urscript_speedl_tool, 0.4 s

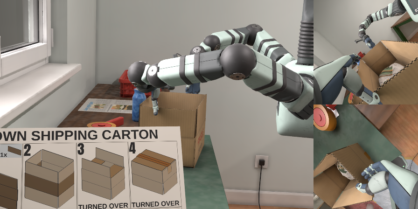R 128 324 1687, -21 17 -96, 4 98 17, 24, tips 13 21 105, 18 57 105, 4 58 105, -10 58 102. L 21 318 1465, 22 90 39, -11 42 -90, 81, tips 13 31 88, 17 -110 90, 3 -111 90, -11 -111 88. Base. Camera 1274, 1 22 98, 100 -4 0

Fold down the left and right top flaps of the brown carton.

speedl(in_tool([0.001, 0.002, 0.000, 0.00, 0.00, 0.00]), a=5) # right
rq_move(180) # right
set_thumb([0.000, 0.000, 0.000]) # right
set_index([0.000, 0.000, 0.000]) # right
set_middle([0.000, 0.000, 0.000]) # right
set_ring([0.000, 0.000, 0.000]) # right
speedl(in_tool([0.000, 0.000, 0.005, 0.00, 0.00, 0.00]), a=5) # left
rq_move(0) # left
set_thumb([0.000, 0.000, 0.000]) # left
set_index([0.000, 0.000, 0.000]) # left
set_middle([0.000, 0.000, 0.000]) # left
set_ring([0.000, 0.000, 0.000]) # left
set_base([0.000, 0.000, 0.000])
